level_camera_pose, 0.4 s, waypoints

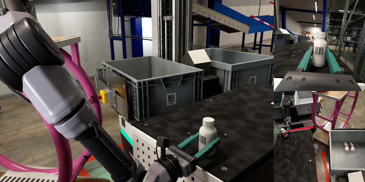R 186 343 577, 80 -20 57, 58 0 -81, 44. Camera 1073, -2 31 95, 100 5 0
R547586394580480557558500419044

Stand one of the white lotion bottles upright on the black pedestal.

R547585394579480557559500419037
